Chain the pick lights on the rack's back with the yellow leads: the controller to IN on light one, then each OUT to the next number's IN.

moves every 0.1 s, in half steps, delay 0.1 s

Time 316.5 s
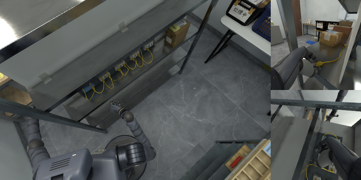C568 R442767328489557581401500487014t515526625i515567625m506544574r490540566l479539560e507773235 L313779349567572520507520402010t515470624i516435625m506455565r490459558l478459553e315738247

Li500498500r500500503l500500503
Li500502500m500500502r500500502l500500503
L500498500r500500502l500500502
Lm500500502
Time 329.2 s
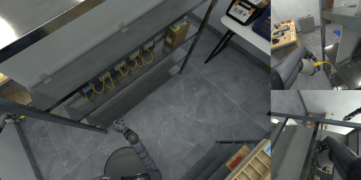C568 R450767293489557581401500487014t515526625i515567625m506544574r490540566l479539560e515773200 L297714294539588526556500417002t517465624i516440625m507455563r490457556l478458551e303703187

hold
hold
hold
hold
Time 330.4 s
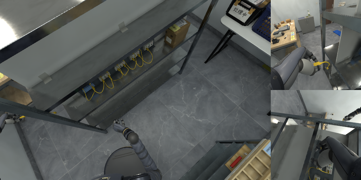C568 R450767293489557581401500487014t515526625i515567625m506544574r490540566l479539560e515773200 L297714294539588526556500417002t517465624i516440625m507455563r490457556l478458551e303703187

R504508499482516515500e488502492 L512510488500502500500
R504508499480520516500e499500496 L517518481500504500500
R506508501480520516500e506498499 L524522475500506500500
R506508501481520518500e504500497 L531528470500506500500
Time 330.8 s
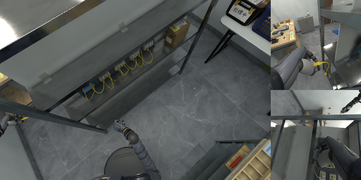C568 R451769293493566575401490499014t515526625i515567625m506544574r490540566l479539560e513773199 L300717291539588526555500416002t517465624i516440625m507455563r490457556l478458551e303703183

R506508499481520518500e493502493 L536536463500508500500
R506508499480520516500e493502493 L541544456500508500500
R504508499480520516500e500500498 L546548449500510498500t500486496i502515495
R506510499481520518500e506500499 L553552444500512498500t500488496i502514495
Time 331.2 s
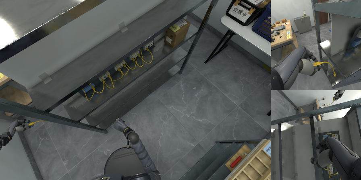C568 R452772293494577563405477519014t515526625i515567625m506544574r490540566l479539560e513773199 L310727281541588523549500413002t517465625i516440625m507455563r490457556l478458551e303694168

R506510499481520518500e508498499 L559558441500512500500
R506510499480520516500e506498501 L563558440500512500500i502513495
R506510501480520516500e504498499 L563554442500512500500
R506510501480520516500e495500495 L568550448500512498500
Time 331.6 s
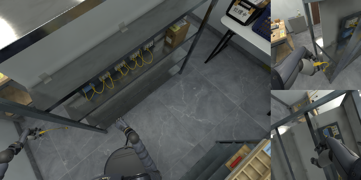C568 R453774292493584553411470535014t515526625i515567625m506544574r490540566l479539560e514773199 L322738269542588519542500409003t516466625i516441625m507455563r490457556l478458551e305683159

R506510501481518518500e495502495 L573546453500514498500
R508510501481518518500e500502498 L576542460500514500500
R508510501480520516500e495502497 L580536470500512500500
R506510501480520516500e495500497 L586528483500512500500
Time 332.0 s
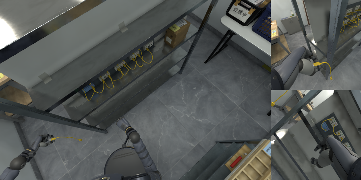C568 R455777292488591540424466555014t515526625i515567625m506544574r490540566l479539560e513773198 L341749259544588515532500405003t516466625i516441625m507455563r490457556l478458551e307678156

R506512501480520516500e504498497 L588522493498514500500
R508512501480520516500e510498500 L588516503498514500500
R508510501481520518500e510498500 L590506513500512498500
R508510501481520518500e500500498 L594494524500512498500
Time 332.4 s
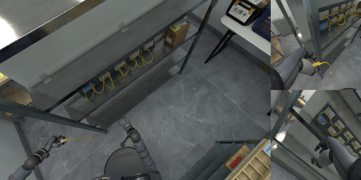C568 R456779292483594529436467569014t515526625i515567625m506544574r490540566l479539560e514773198 L358753258546588510523499403003t516466625i516441625m507455563r490457556l478458551e305685160

R508510501480520516500e498500498 L595482534500512500500
R504512499480520516500e502500498 L592474537500510500500
R502512498480518516500e495500495 L586466540500510500500
R499512492481518518500e492500491 L584462542500510500500
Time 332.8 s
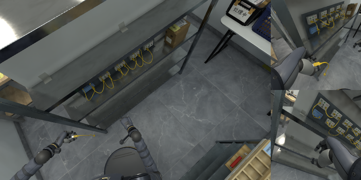C568 R457782291473595517453472584014t515526625i515567625m506544574r490540566l479539560e514773197 L381747267547588506514499401003t516466625i516441625m507455563r490457556l478458551e304711182

R494512489481520518500e500500490 L583460544500510500500e531560618
R492512487480520516500e505500491 L576458540500508500500
R492512487480520516500e503498491 L567456533500506502500
R491510485480520516500e503498491 L555456527
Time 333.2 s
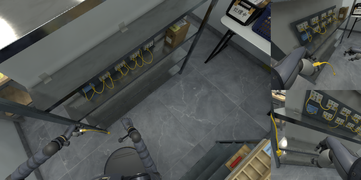C568 R455785288463593507470481593014t515526625i515567625m506544574r490540566l479539560e514773195 L397738275547588503508499400003t516466625i516441625m507455563r490457556l478458551e311720206

R489510486480520516500e505498493 L547460524502504500500
R490510488481518518500e505498493 L542466519
R490512488481518518500e505498491 L535474514500502500500t502487496i502512496
R489512486480520516500e505498491 L526480512500502500500
